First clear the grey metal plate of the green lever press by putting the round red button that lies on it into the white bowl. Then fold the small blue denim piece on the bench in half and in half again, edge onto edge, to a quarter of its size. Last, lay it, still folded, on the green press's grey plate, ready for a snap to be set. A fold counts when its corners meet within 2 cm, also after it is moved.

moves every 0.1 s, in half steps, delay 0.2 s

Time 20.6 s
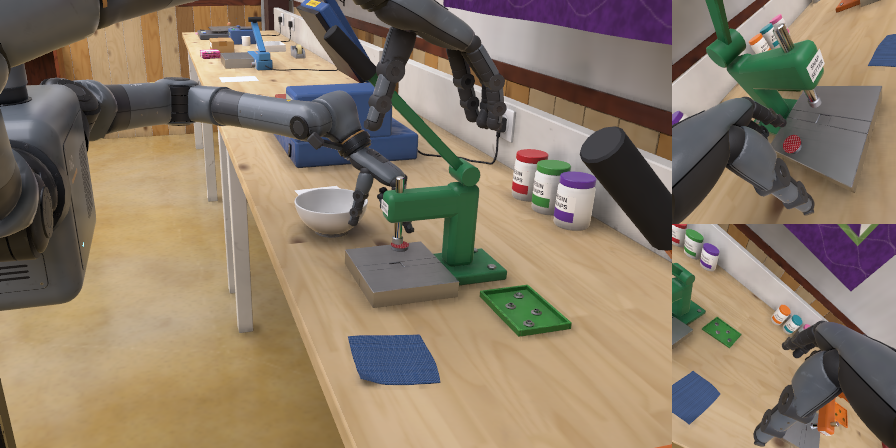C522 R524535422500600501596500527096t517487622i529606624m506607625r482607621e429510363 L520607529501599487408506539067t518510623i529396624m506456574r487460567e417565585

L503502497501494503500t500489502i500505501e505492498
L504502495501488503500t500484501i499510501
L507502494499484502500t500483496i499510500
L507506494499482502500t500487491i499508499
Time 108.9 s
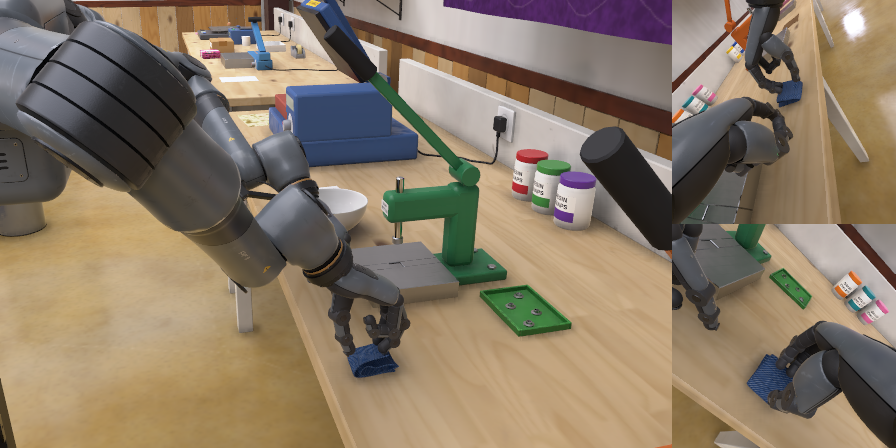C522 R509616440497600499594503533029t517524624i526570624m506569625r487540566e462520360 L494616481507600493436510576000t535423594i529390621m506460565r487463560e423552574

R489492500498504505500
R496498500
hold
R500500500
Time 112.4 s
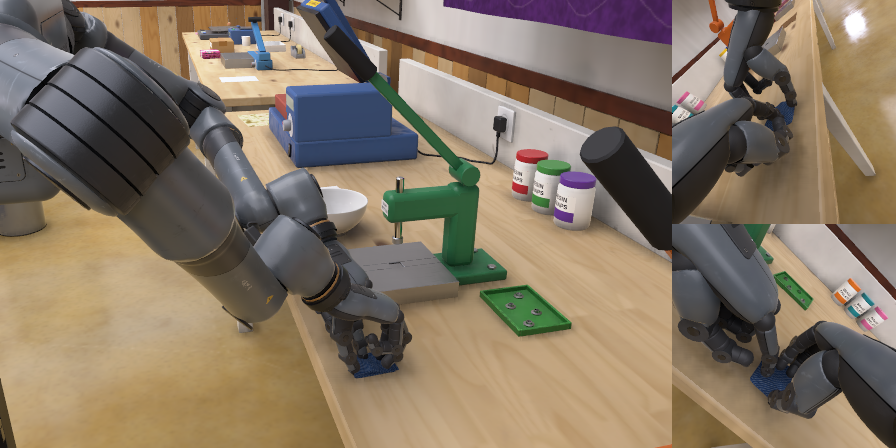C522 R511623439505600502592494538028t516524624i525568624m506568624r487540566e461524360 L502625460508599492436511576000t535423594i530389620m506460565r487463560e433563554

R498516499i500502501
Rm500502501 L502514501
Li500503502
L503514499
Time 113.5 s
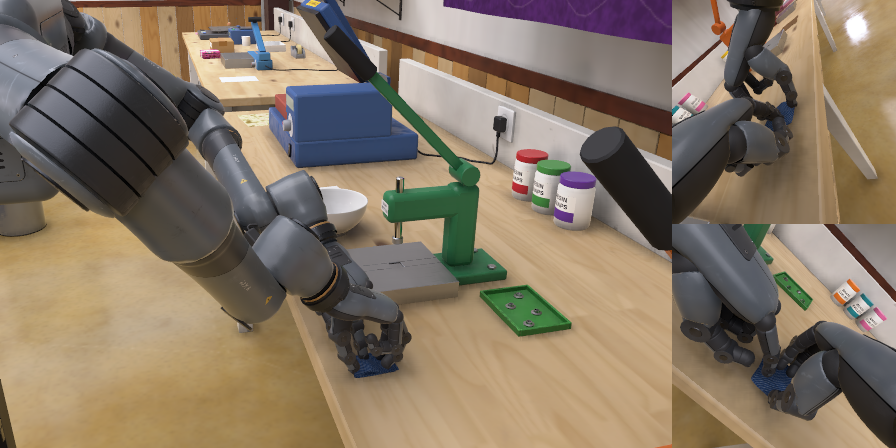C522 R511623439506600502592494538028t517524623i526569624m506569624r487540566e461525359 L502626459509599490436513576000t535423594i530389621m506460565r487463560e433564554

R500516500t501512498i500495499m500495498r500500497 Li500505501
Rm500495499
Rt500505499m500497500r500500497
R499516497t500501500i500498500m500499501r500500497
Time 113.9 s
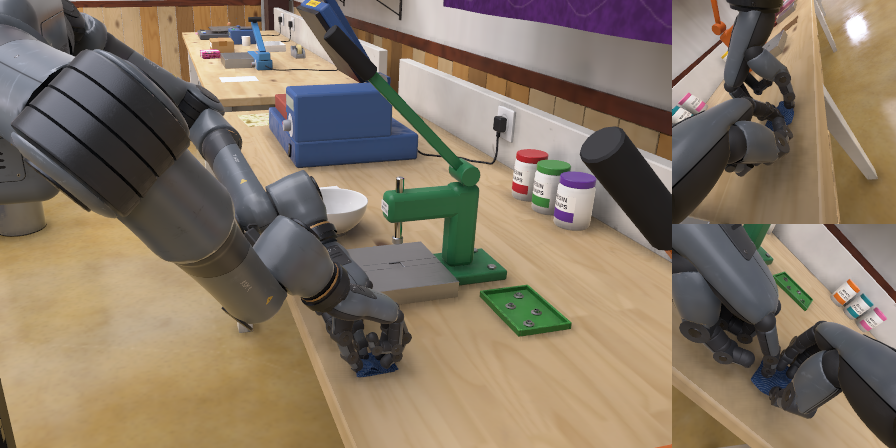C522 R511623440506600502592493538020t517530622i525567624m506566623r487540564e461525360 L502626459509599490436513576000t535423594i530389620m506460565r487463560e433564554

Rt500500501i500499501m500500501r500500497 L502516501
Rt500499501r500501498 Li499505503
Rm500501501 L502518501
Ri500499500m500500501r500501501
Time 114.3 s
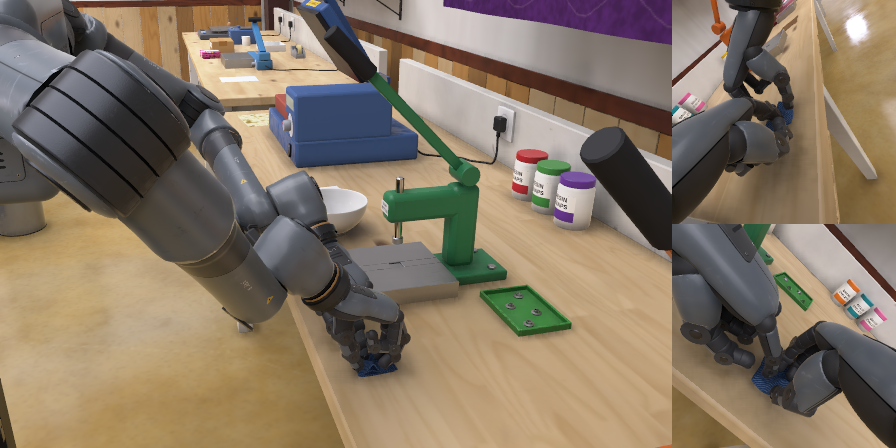C522 R511623440506600502592494538018t517530623i525566624m506564623r487540561e461525360 L502626459509599490436513576000t535423594i530389620m506460565r487463560e433564554

Rr500500502 L502518501
Rt500499500r500500503 Li499506502
hold
Rr500500502
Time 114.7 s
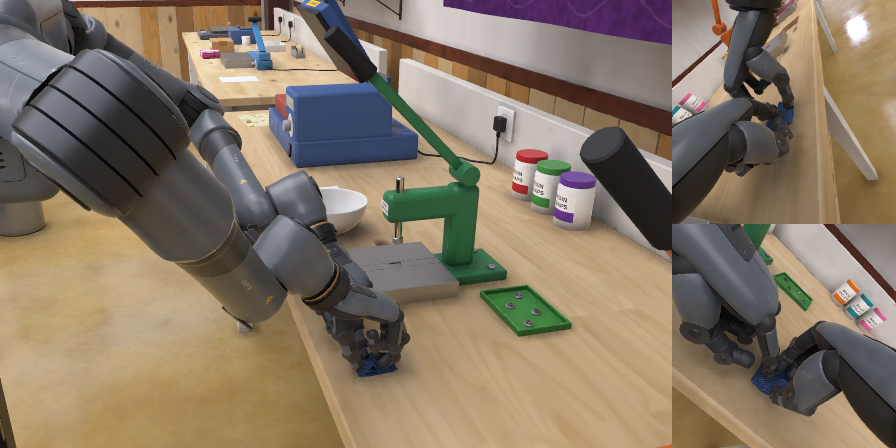C522 R511623440506600502592493538018t517530623i525566624m506564624r487541562e461525360 L502626459509599490436514576000t535423594i530390621m506460565r487463560e433564554

hold
Rr500499501
Rt500499500r500499501 L501516503
L502518501
R497518497r500500501 L502518501
hold
Rt500499501 Li500505501
hold
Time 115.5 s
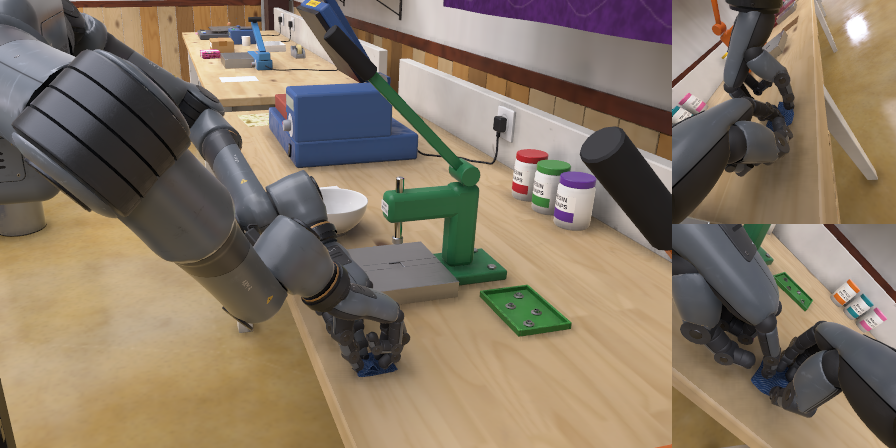C522 R511623440506600502592493538019t517529623i525565624m506564624r487540565e461525360 L502626459509599490436513576000t535423594i530390621m506460565r487463560e433564554

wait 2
L502508501
L502498501i499506503
L504490500
L504484500
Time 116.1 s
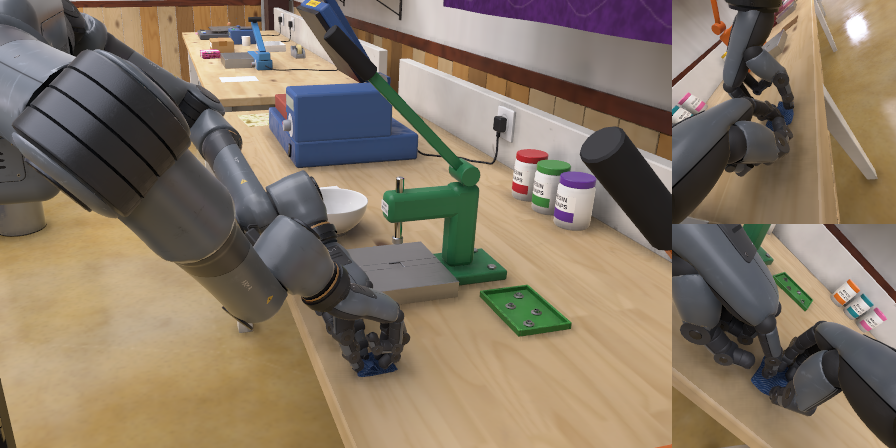C522 R511623440506600502592494538019t517529623i525566624m506564624r487540565e461525360 L502626459508599490436513576000t535423594i530389620m506460565r487463560e433564554

R497512497 L502480501
R497506497498500505500 L499476506i500498499
R497500497 L495478522i501495498
R497494497498502505500 L488480536
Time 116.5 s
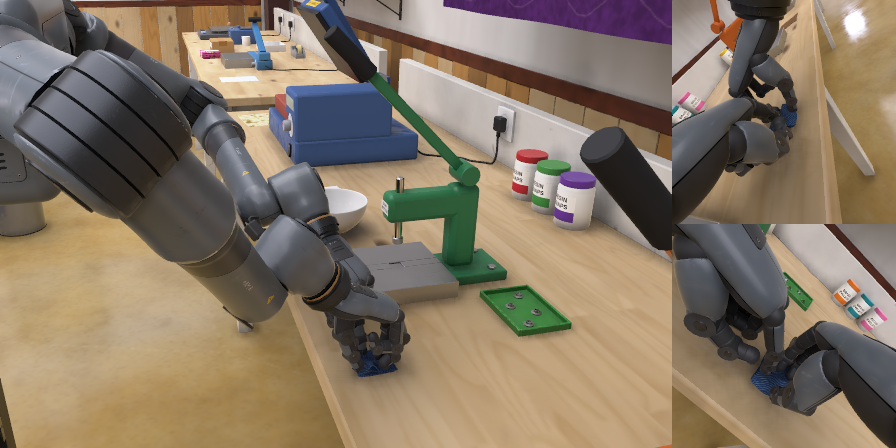C522 R511623440506600502592494538019t517529623i525566624m506564624r487540565e461525359 L502622459507599492436510576000t535423594i529395623m506460565r487463560e434562555

R498488499498502505500 L481482548
R497484501 L478482554
R497482501498500504500 L479488556
R500482500498502505500t500501500 L482496555
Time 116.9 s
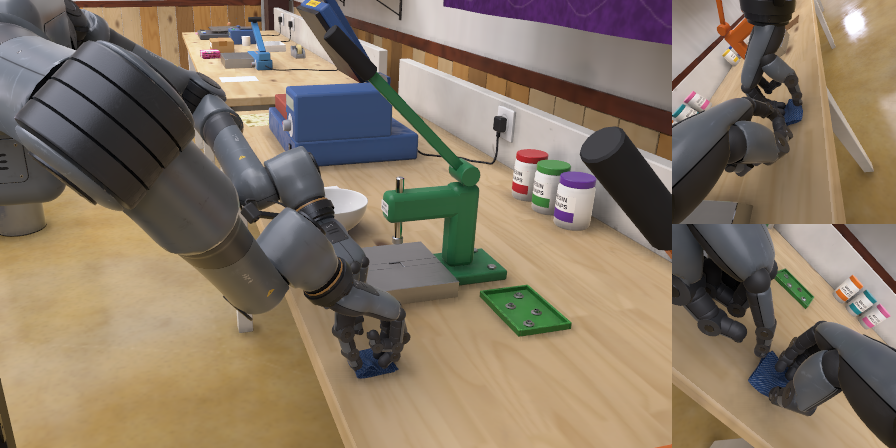C522 R511621439502600501593498537020t517528624i525565624m506564625r487540565e461523359 L500618466507600493436510576000t535423594i529391621m506460565r487463560e431559562

R497480501499506508500t500496500i500504501m500505500r500500502 L483500547
R492478503498508510500 L487500538
R489478504495510511500r500500501 L493500521
R490480502496510509500i500501500 L497500507
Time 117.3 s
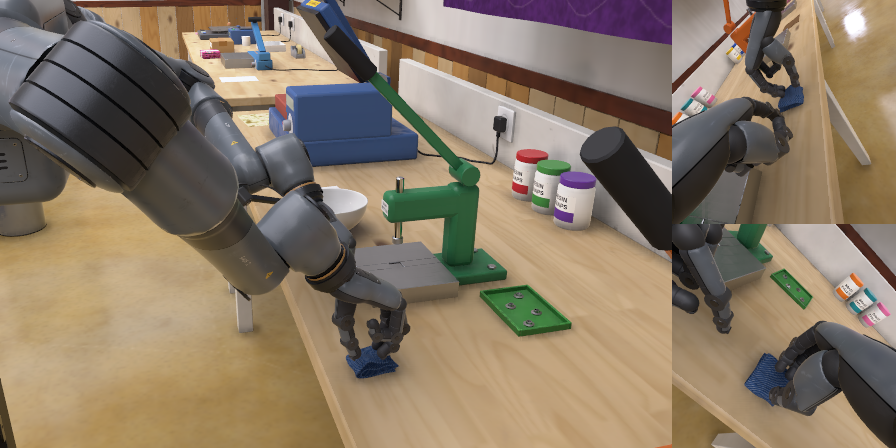C522 R510617439498600500593502536021t517528624i525566624m506565625r487540566e461519359 L495616478507599493436510576000t535423594i529390621m506460565r487463560e424555571

R494488504498506505500
hold
R500500500
hold
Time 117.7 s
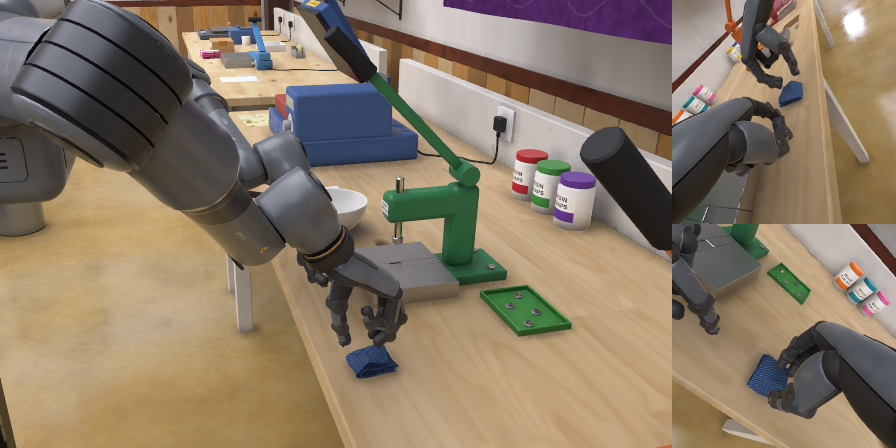C522 R508613440492600498595509530028t517525624i525569625m506569625r487540567e462517360 L494616481507600493436510576000t535423594i529390621m506460565r487463560e423554573

Rt500498500i500502500m500502500
R503504499503492493500t500497500i500503500
R506508496506482487500m500502500
R507508494507476484500
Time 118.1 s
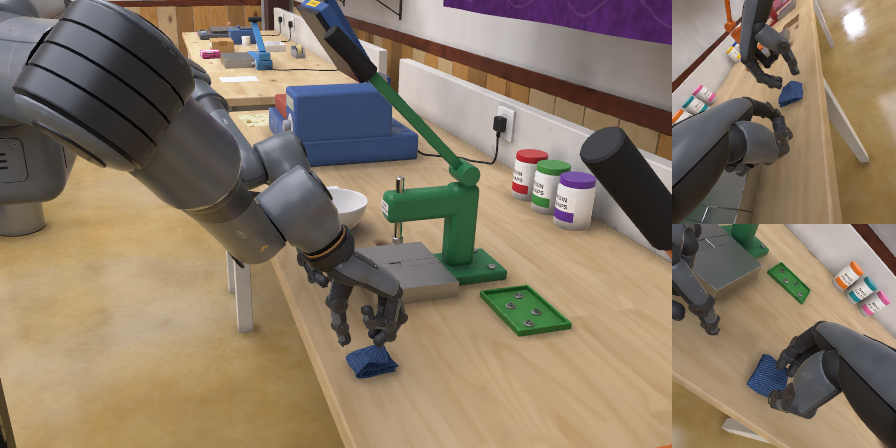C522 R508613440492600498595508530029t517524624i526570625m506570625r487540567e462516360 L494616480507600493436510576000t535423594i529390621m506460565r487463560e423554573

R507508494508476482500
R504510495510478483500
R504514495509480484500
R502518496505486489500
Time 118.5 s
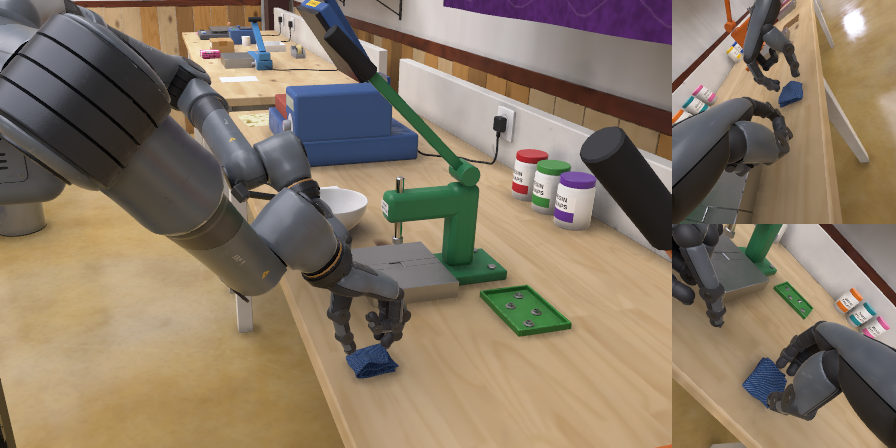C522 R510615439505600503589495546033t516522624i526572625m506571625r487540567e458519357 L494616480507600493436510576000t535423594i529390621m506460565r487463560e423554573

R501518498503494493500
R500516500504498495500
R498516499503500497500e504510502
R500510500 L500500500
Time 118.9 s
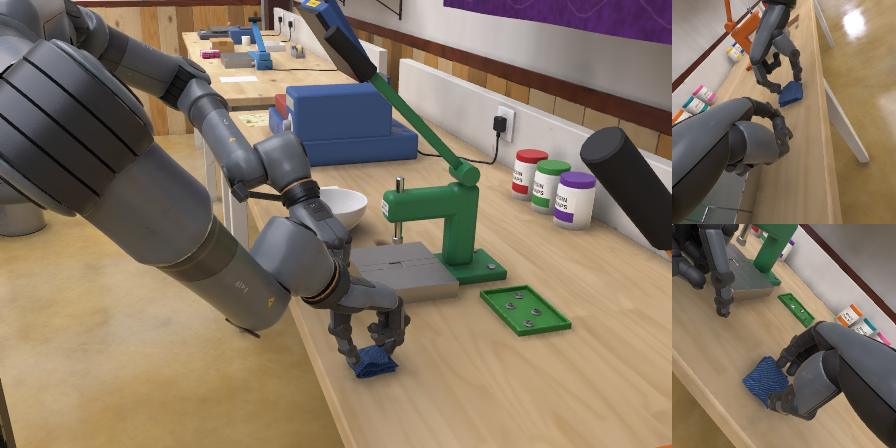C522 R511618439512599507584486553033t516522624i526572625m506571625r487540567e456522355 L494616480507600493436510576000t535423594i529390621m506460565r487463560e423554573

hold
hold
hold
R500504500
R500512500497500501500
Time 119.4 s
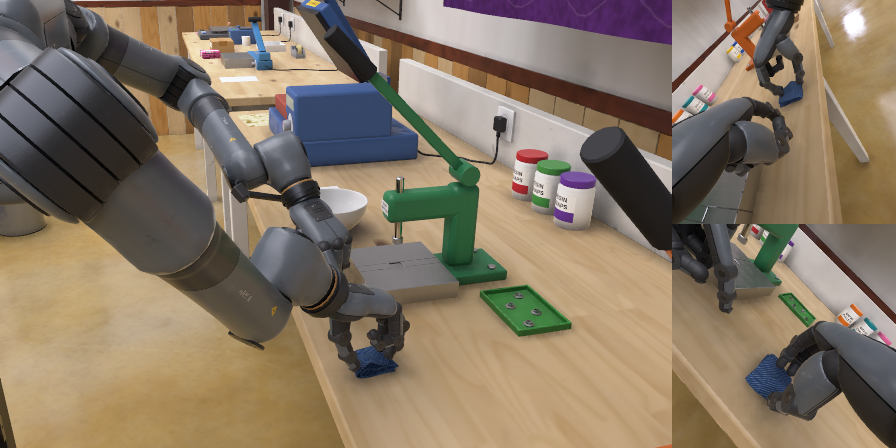C522 R511620439513599508584485552033t516522624i526572625m506571625r487540567e456524355 L494616480507600493436510576000t535423594i529390621m506460565r487463560e423554573

R501518503496500505500
R503518503498500505500
R504516502498500505500
R502518501495500506500t501501500
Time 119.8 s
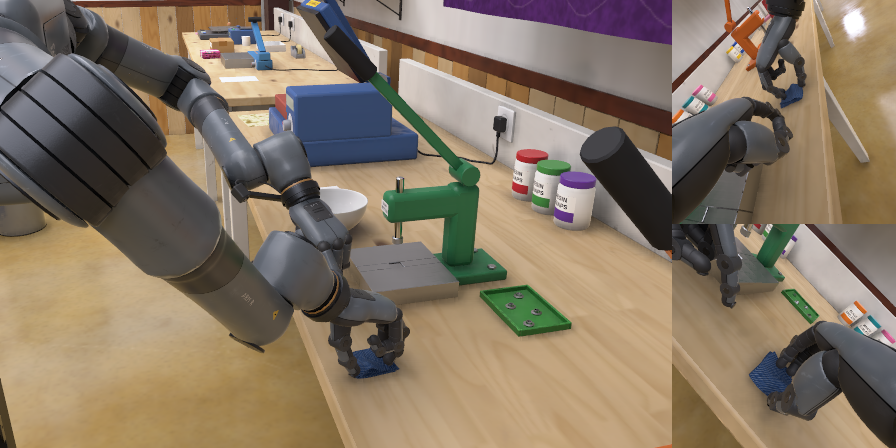C522 R511622439511599507584487553034t516521624i526572625m506571625r487540567e457525356 L494616480507600493436510576000t535423594i529390621m506460565r487463560e423554573

R503516499495500506500
R503514499498500505500
hold
Rt502502500
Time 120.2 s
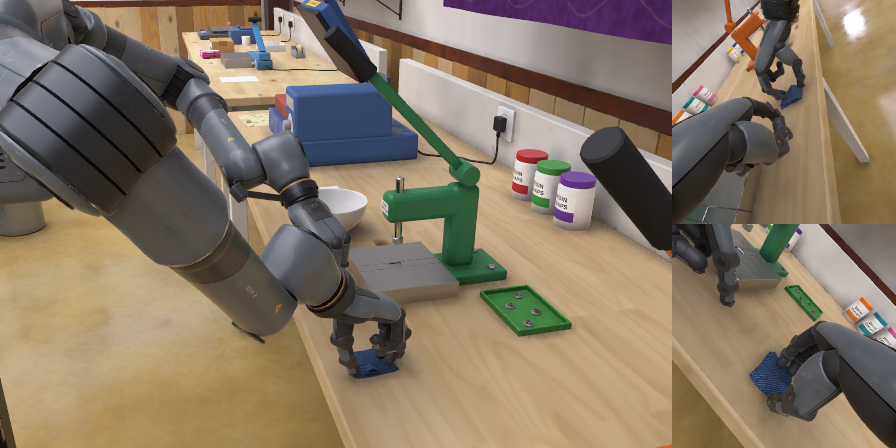C522 R511623439507600504584492553034t516521623i526571625m506571624r487540567e459524358 L494616480507600493436510576000t535423594i529390621m506460565r487463560e423554573

Ri500501500m500501501
R498512499
Rt502502500m500502501
Ri500501500
hold
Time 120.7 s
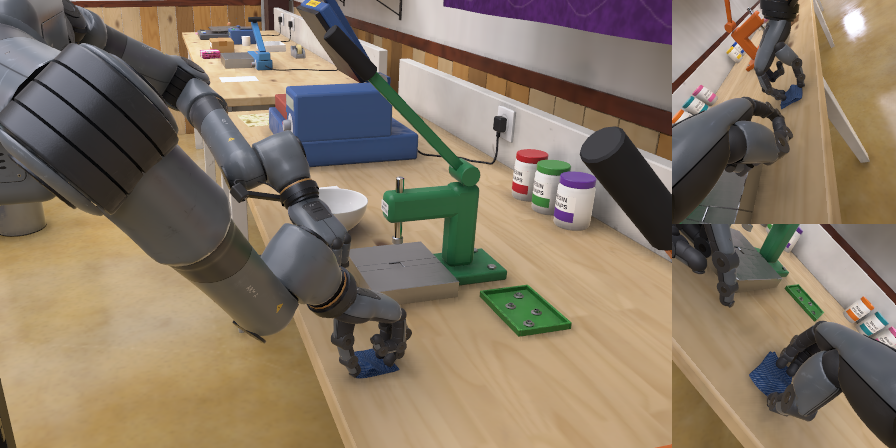C522 R511623439507600504584492553033t517521623i526571624m506571624r487540567e459523358 L494616480507600493436510576000t535423594i529390621m506460565r487463560e423554573

hold
Rt501502500
hold
R500514500
hold
R501512498m500502501
hold
Ri500500501
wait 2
Rm500503501
hold
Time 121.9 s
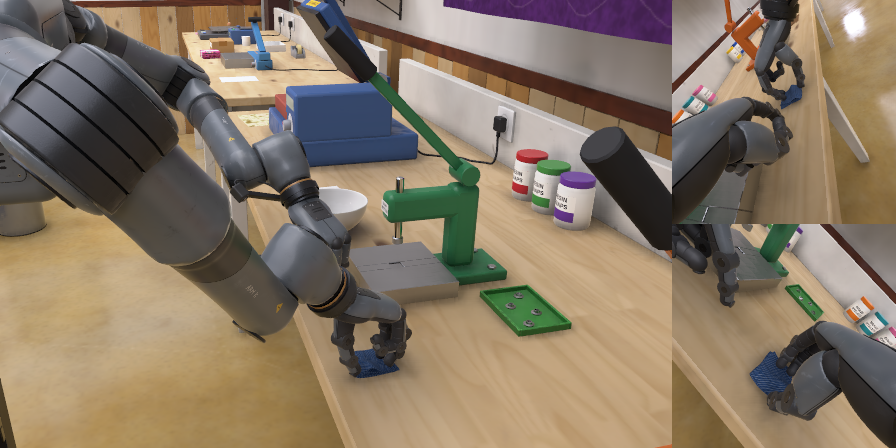C522 R511623439507600504584492553032t517523624i526571625m506571624r487540567e459523358 L494616480507600493436510576000t535423594i529390621m506460565r487463560e423554573

Ri500501500
hold
R500514500
Rt501500500i500501500
hold
R501512498
Ri500502501
hold
Rt500500501
Ri500502500
hold
Rt500499500
R500514500
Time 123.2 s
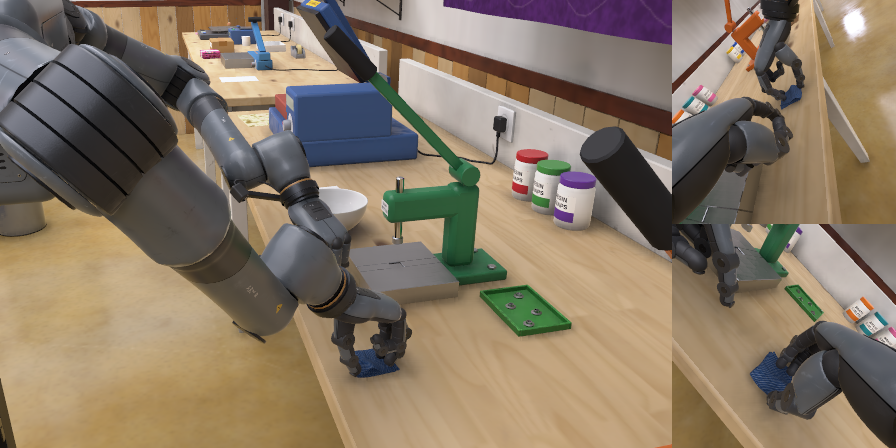C522 R511623439507600504584492553032t517523624i526571625m506572625r487540567e459524358 L494616480507600493436510576000t535423594i529390621m506460565r487463560e423554573

hold
R503502499t500502500i500501500m500501500
R502502501498502505500t500507499i500498500m500497500r500500499
R501500503496504509500t500512497i500495499m500495498r500500497
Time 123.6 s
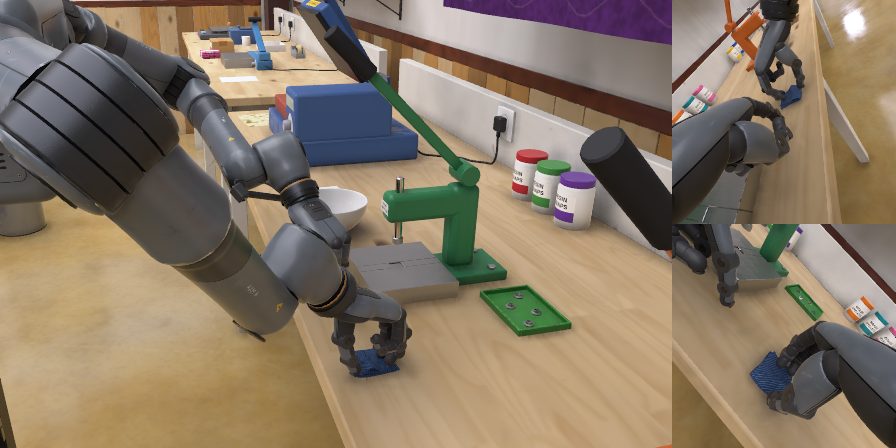C522 R511623439506600504585493553033t517523624i526572625m506572625r487540567e460523358 L494616480507600493436510576000t535423594i529390621m506460565r487463560e423554573

R499494502494504508500t501513497i499493499m500493498
R499490502494504508500t501510498r500500497
R501486503494504508500t500505499m500497500r500500497
R501484503496506509500t500501500r500500497
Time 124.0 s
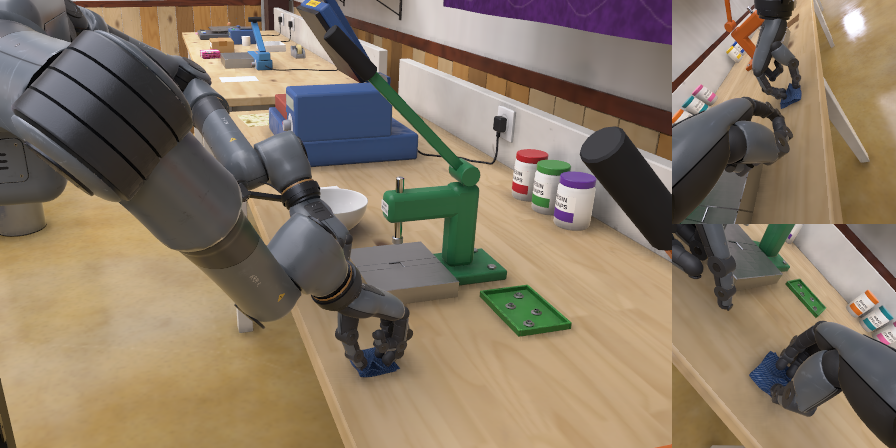C522 R511622439501600501586499551016t518534621i525567624m506567623r487540564e461521359 L494616480507600493436510576000t535423594i529390621m506460565r487463560e423554573

R499482502497508507500t499498501m500500501r500500497
R495480502495512506500t500496502r500500497
R489478500496516505500t499488502i500504501m500504501r500500506
R487478501498516504500m500504501r500500506
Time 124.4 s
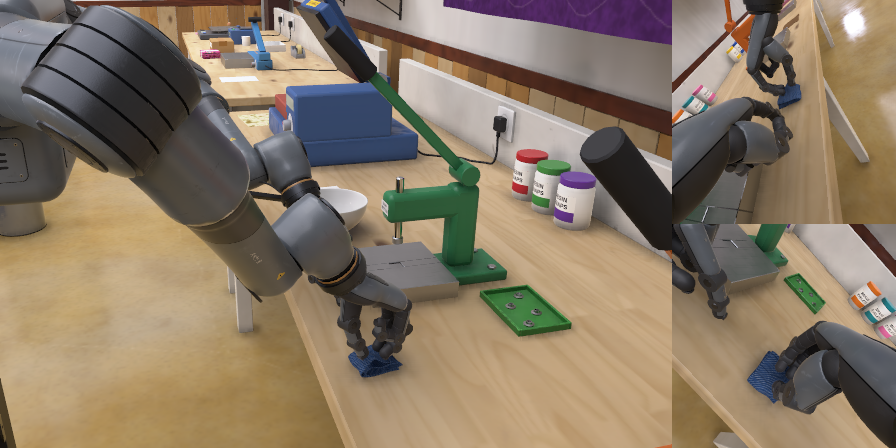C522 R511618440495600498588505547013t517536622i525565624m506565623r487540560e463518361 L494616480507600493436510576000t535423594i529390621m506460565r487463560e423554573

R494486499499510502500r500500506
R498496499
hold
R500500500
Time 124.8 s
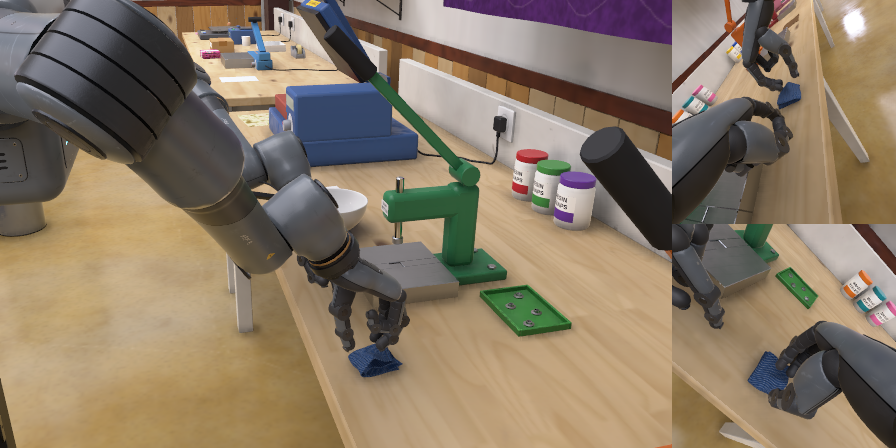C522 R509615440492600497592508538027t517525623i526569624m506569624r487540566e462515361 L494616480507600493436510576000t535423594i529390621m506460565r487463560e423554573

R497496501500504500500
R493492501500508500500
R493492501
R496496498
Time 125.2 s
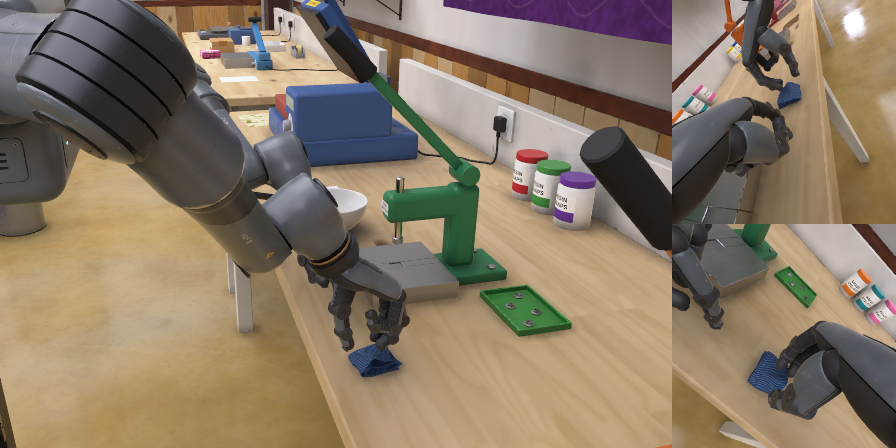C522 R509614440492600497593508536028t516525623i526569625m506569624r487540567e462515361 L494616480507600493436510576000t535423594i529390621m506460565r487463560e423554573

hold
hold
R507508503497504507500
R515512507494506513500
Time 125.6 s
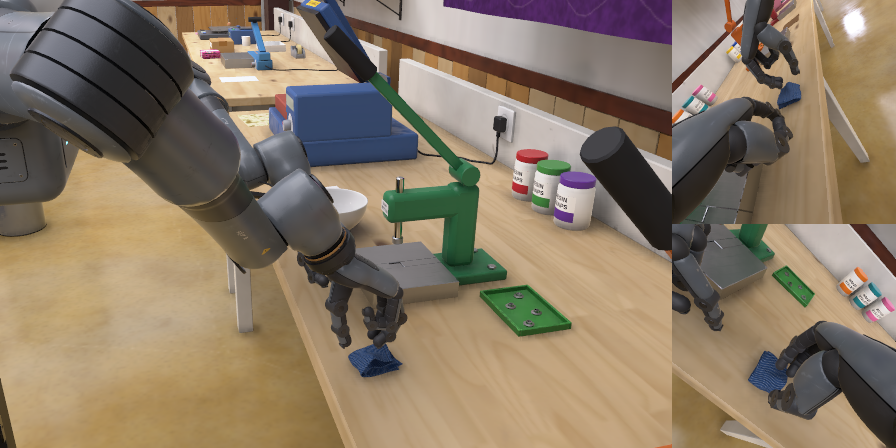C522 R508614439492600497593508535028t516525623i526569625m506569624r487540567e462515360 L494616480507600493436510576000t535423594i529390621m506460565r487463560e423554573

R517514510496504514500
R515516507497504512500
R509516504
R504516502
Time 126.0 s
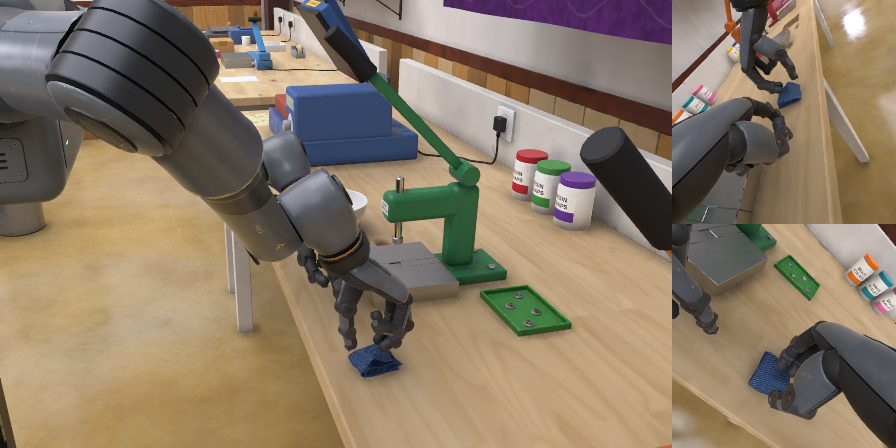C522 R510616441484599495593517532028t516525623i526569625m506569624r487540567e466515364 L494616480507600493436510576000t535423594i529390621m506460565r487463560e423554573

R502516501500500500500
R502514501
R502508501
hold
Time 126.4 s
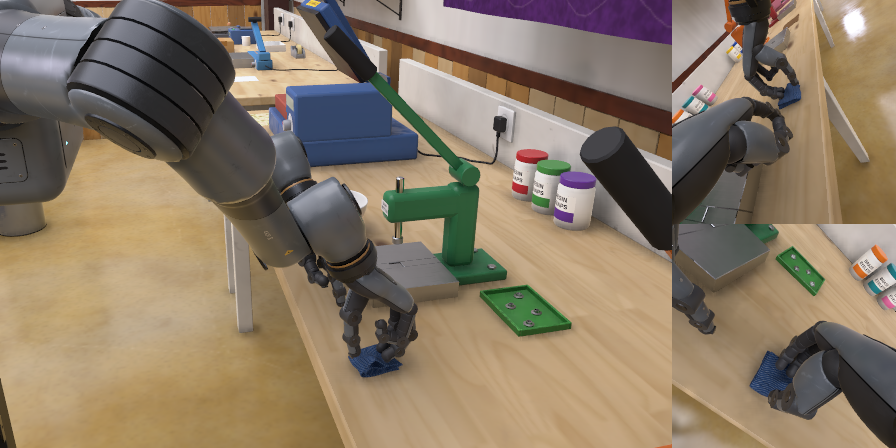C522 R511620441482598494593519531028t516525623i526569625m506569624r487540567e468517366 L494616480507600493436510576000t535423594i529390621m506460565r487463560e423554573

hold
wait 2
R500506500
R500514500
R500518500
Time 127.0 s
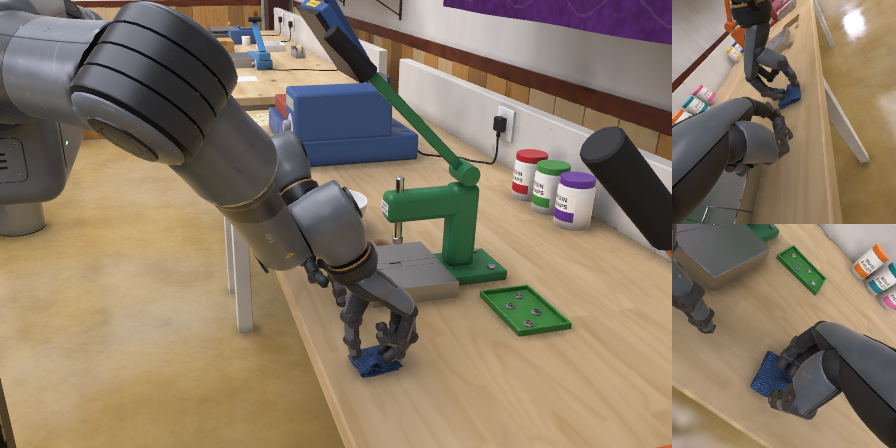C522 R511620441482598494593519531028t516525623i526569625m506569624r487540567e468517367 L494616480507600493436510576000t535423594i529390621m506460565r487463560e423554573

R498520499
hold
Ri500504501m500503501
Ri500505502m500504502
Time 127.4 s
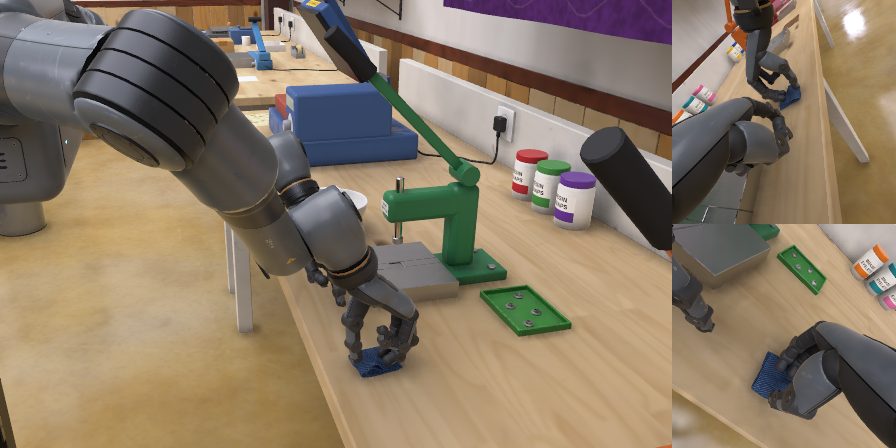C522 R512622442483598495593518531025t516525623i525566624m506567623r487540567e469519367 L494616480507600493436510576000t535423594i529390621m506460565r487463560e423554573

hold
Ri501506502m500505502
R495514498i501507502
Rm500506502
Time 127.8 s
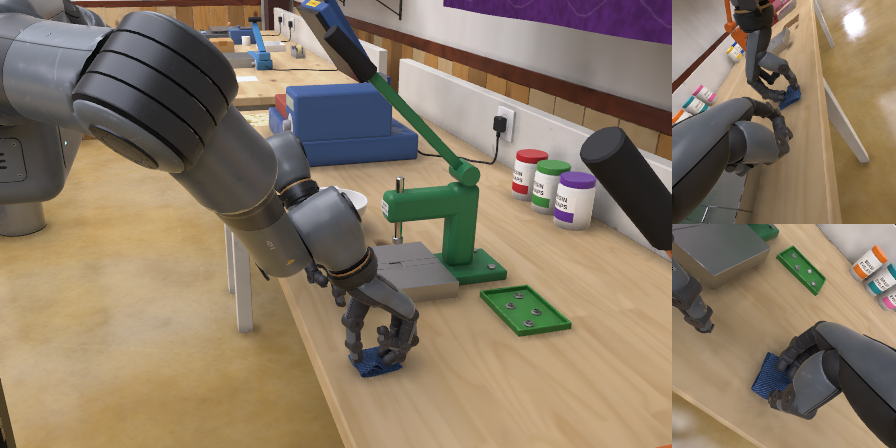C522 R512622442484599495594517531025t516525623i525566624m506567624r487540567e469519367 L494616480507600493436510576000t535423594i529390621m506460565r487463560e423554573

Ri501507502
Ri501508502
Rm500506502
Ri501508501
R498514499i501509501
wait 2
Ri501509502
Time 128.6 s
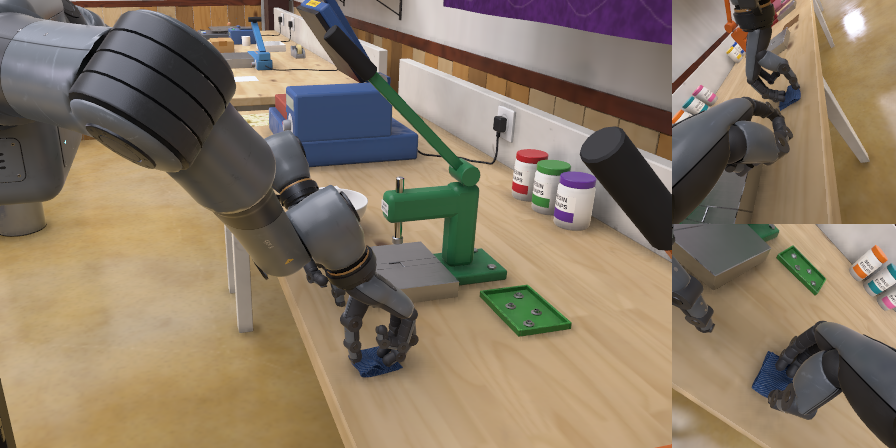C522 R512622441483598495594517531027t516525623i525568624m506569624r487540567e468519367 L494616480507600493436510576000t535423594i529390621m506460565r487463560e423554573

hold
Ri501509502m500506502
R499514497
hold
Ri501510501m500505502
hold
R500514500
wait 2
R503500499499500502500
R500498500498500504500
R500496500m500503501
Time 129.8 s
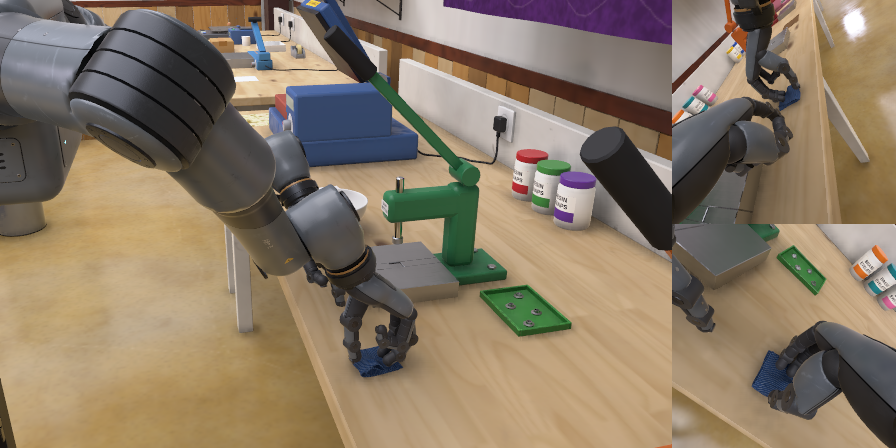C522 R512621441483598495593518531029t516525623i526570624m506570625r487540567e468519367 L494616480507600493436510576000t535423594i529390621m506460565r487463560e423554573

R500490500i500503501m500501500
R500484500i500500501m500499500
R499480502i500496500m500497499
R497480501i499493499m500496499
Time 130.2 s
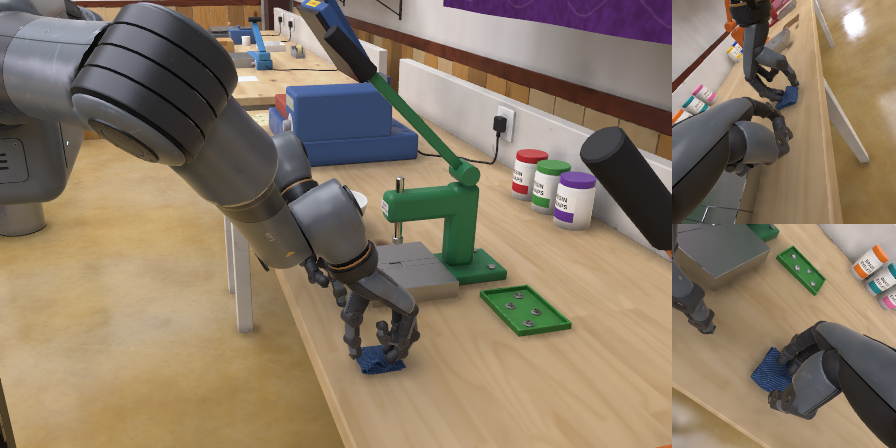C522 R512620441482598494593519531035t516524623i526577626m506574626r487540567e468517367 L494616480507600493436510576000t535423594i529390621m506460565r487463560e423554573

R494478499501498498500i499494498
R487480494502496495500m500498499
R480480491503496493500
R472486490503496493500i500499500
